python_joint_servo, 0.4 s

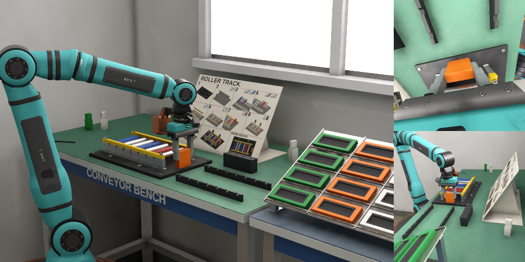R joints 11 -17 125 0 73 -118, 458 -79 877, 0 0 -100, -96 -29 0, 55. Base. Camera -496 -1936 1508, 46 85 -25, 88 -48 -1
arm.servo_j([0.197, -0.303, 2.176, 0.000, 1.266, -2.059])
arm.gripper.move(0.055)
base.move(0.000, 0.000, 0.000)

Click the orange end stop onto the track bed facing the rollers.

arm.servo_j([0.195, -0.297, 2.189, 0.000, 1.248, -2.057])
arm.gripper.move(0.046)
